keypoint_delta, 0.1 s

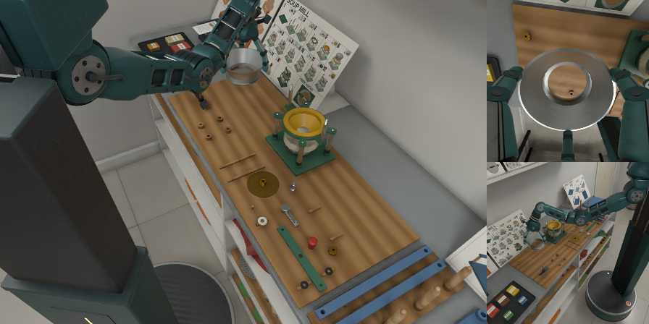R 3 655 1008, 0 100 2, 8 2 -100, 143, tips 0 -83 152, 68 39 153, -68 39 153. Base. Camera 864, 0 76 65, 100 0 0

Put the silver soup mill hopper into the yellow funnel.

R538467459506502482496499513t500510502i482488504m519487504 B500500500
